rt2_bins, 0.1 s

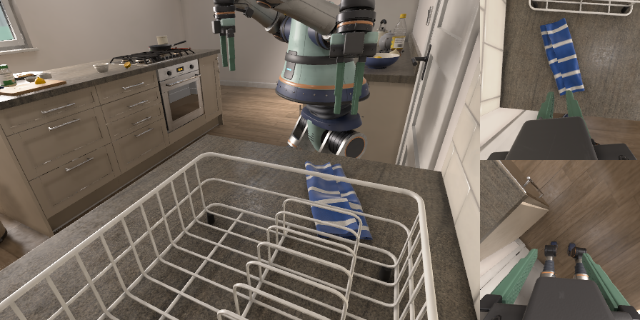R 404 74 1093, 0 0 -100, 0 -100 0, 80. L 293 550 1060, 14 21 -97, 82 -57 -1, 20. Camera 650 995 1236, -24 -85 -47, -95 30 -5

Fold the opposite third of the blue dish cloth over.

1 128 128 128 128 128 128 0 128 128 128 128 128 128 191
